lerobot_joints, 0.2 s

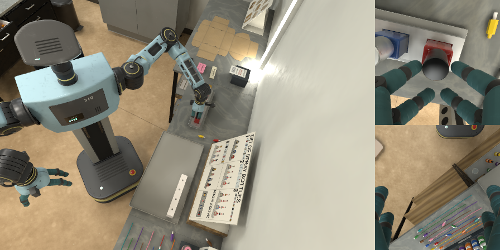R joints -19 131 45 121 132 -85 -38, 358 -201 399, 0 0 -100, 0 100 0, 112, tips 19 -66 131, 19 66 131, -19 66 131, -19 -66 131. L joints 84 125 -112 115 -100 66 -47, 193 552 101, -3 2 -100, 78 -62 -4, 33, tips 18 23 131, 19 -26 132, -19 -11 128, -19 12 128. Torso joints 723. Base. Camera 711 15 1198, -37 35 -86, 51 85 13
{"right_j1.pos": -19.4, "right_j2.pos": 130.8, "right_j3.pos": 44.9, "right_j4.pos": 121.3, "right_j5.pos": 132.1, "right_j6.pos": -84.9, "right_j7.pos": -37.9, "right_grip.pos": 100, "right_thumb_x.pos": 18.6, "right_thumb_y.pos": -65.8, "right_thumb_z.pos": 131.2, "right_index_x.pos": 18.6, "right_index_y.pos": 65.7, "right_index_z.pos": 131.2, "right_middle_x.pos": -18.6, "right_middle_y.pos": 65.7, "right_middle_z.pos": 131.2, "right_ring_x.pos": -18.6, "right_ring_y.pos": -65.7, "right_ring_z.pos": 131.2, "left_j1.pos": 84.4, "left_j2.pos": 125.4, "left_j3.pos": -111.6, "left_j4.pos": 115.1, "left_j5.pos": -100.4, "left_j6.pos": 66.3, "left_j7.pos": -46.9, "left_grip.pos": 30, "left_thumb_x.pos": 18.2, "left_thumb_y.pos": 23.2, "left_thumb_z.pos": 131.4, "left_index_x.pos": 18.6, "left_index_y.pos": -26.1, "left_index_z.pos": 131.7, "left_middle_x.pos": -18.6, "left_middle_y.pos": -10.8, "left_middle_z.pos": 127.7, "left_ring_x.pos": -18.6, "left_ring_y.pos": 11.6, "left_ring_z.pos": 128.0, "t1.pos": 723.0, "forward.pos": 0.0, "left.pos": 0.0, "turn_left.pos": 0.0}

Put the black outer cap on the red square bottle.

{"right_j1.pos": -19.5, "right_j2.pos": 130.7, "right_j3.pos": 44.9, "right_j4.pos": 121.4, "right_j5.pos": 131.9, "right_j6.pos": -84.7, "right_j7.pos": -37.8, "right_grip.pos": 100, "right_thumb_x.pos": 18.6, "right_thumb_y.pos": -65.8, "right_thumb_z.pos": 131.2, "right_index_x.pos": 18.6, "right_index_y.pos": 65.7, "right_index_z.pos": 131.2, "right_middle_x.pos": -18.6, "right_middle_y.pos": 65.7, "right_middle_z.pos": 131.2, "right_ring_x.pos": -18.6, "right_ring_y.pos": -65.7, "right_ring_z.pos": 131.2, "left_j1.pos": 85.3, "left_j2.pos": 128.1, "left_j3.pos": -108.2, "left_j4.pos": 115.9, "left_j5.pos": -97.4, "left_j6.pos": 69.3, "left_j7.pos": -49.8, "left_grip.pos": 64, "left_thumb_x.pos": 19.0, "left_thumb_y.pos": 42.3, "left_thumb_z.pos": 130.3, "left_index_x.pos": 18.6, "left_index_y.pos": -45.1, "left_index_z.pos": 130.7, "left_middle_x.pos": -18.6, "left_middle_y.pos": -40.8, "left_middle_z.pos": 130.7, "left_ring_x.pos": -18.6, "left_ring_y.pos": 40.6, "left_ring_z.pos": 131.0, "t1.pos": 723.9, "forward.pos": 0.0, "left.pos": 0.0, "turn_left.pos": 0.0}
